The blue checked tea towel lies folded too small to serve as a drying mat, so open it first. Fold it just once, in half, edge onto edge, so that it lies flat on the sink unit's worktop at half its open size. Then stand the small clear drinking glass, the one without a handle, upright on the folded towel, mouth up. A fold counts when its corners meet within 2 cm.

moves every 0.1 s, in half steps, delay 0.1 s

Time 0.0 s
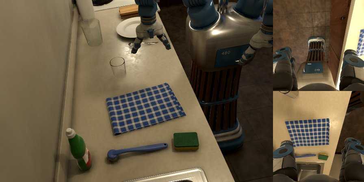C545 R498643460500600500599500514115t500428616i515570617m485570617e524557525 L601650434500600500401500486115t500572616i515429617m485429617e625570503

hold
R502510498500524500500
R507524493500562500500
R509534487500582500500
R509536487500588500500
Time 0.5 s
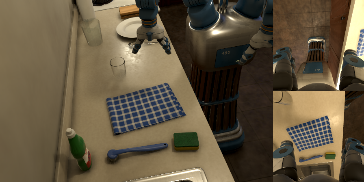C545 R499647458500600500599500483115t500428616i515570617m485570617e524557524 L601650433500600500401500486115t500572616i515429617m485429617e625570502

R509536489500590500500
R511536489500590500500 L500498502
R511536489500588500500
R511536487500588500500
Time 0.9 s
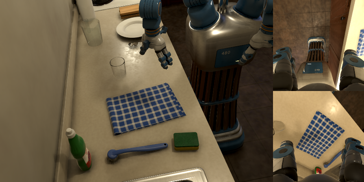C545 R501655455500600500565500424115t500428616i515570617m485570617e523560518 L601650434500600500401500486115t500572616i515429617m485429617e625570502

R509536487500590500500
R509536487500590502500
R509536489500588502500
R511536489500588500500
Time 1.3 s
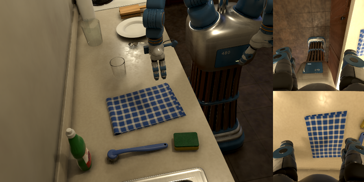C545 R503664452500600501502501400115t500428616i515570617m485570617e524562511 L601650433500600500401500486115t500572616i515429617m485429617e625570503

R511534489498590500500
R509534487498590500500
R509536487500588500500
R509536489500588500500
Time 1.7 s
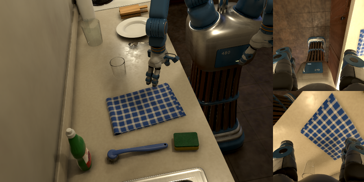C545 R505672450500600500438500422115t500428616i515570617m485570617e526565504 L601650434500600500401500486115t500572616i515429617m485429617e625570503

R511536489500588502500
R511536489500588502500
R509534487500590500500
R509534487500590500500
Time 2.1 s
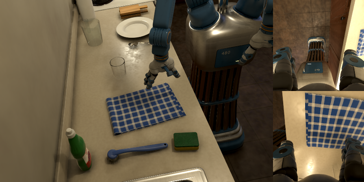C545 R508680447500600500402500479115t500428616i515570617m485570617e530569496 L601650433500600500401500486115t500572616i515429617m485429617e625570503

R509536487500588500500
R509536489498588502500
R511536489500588502500
R511536489500588500500
